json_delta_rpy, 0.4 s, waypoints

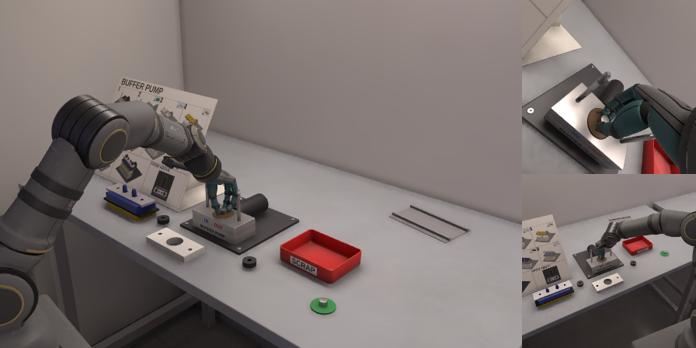R 577 149 914, 0 1 -100, 99 12 0, 12, tips 13 27 105, 18 52 105, 4 52 105. Base. Camera -79 -747 1459, 60 70 -38, 76 -65 0

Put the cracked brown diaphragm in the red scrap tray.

{"arm": {"position": {"x": 0.2, "y": 0.0, "z": -0.1}, "grip": 0.00, "thumb": {"thumb_x": 1.0, "thumb_y": 8.8, "thumb_z": -2.3}, "index": {"index_x": 0.1, "index_y": -3.6, "index_z": -0.7}, "middle": {"middle_x": 0.0, "middle_y": -2.0, "middle_z": -0.5}}, "base": {"forward": 0.0, "left": 0.1, "turn_left": 0.0}}
